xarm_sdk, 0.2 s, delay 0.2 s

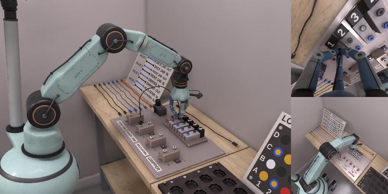R 555 -136 72, 0 0 -100, -100 -5 0, 6, tips 0 -10 146, 9 5 145, -11 6 146. Camera -279 -1015 755, 53 73 -44, 81 -59 -2
arm.set_servo_cartesian([555.1, -136.1, 71.6, -179.9, -0.1, -87.4])
arm.set_gripper_position(35)
arm.move_thumb(0.0, -9.7, 145.7)
arm.move_index(9.0, 5.4, 145.3)
arm.move_middle(-10.9, 6.5, 146.1)

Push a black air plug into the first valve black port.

arm.set_servo_cartesian([554.7, -135.5, 59.8, -180.2, 0.0, -87.4])
arm.set_gripper_position(131)
arm.move_thumb(0.0, 13.1, 131.0)
arm.move_index(-18.8, -10.4, 122.6)
arm.move_middle(19.1, -10.6, 121.9)
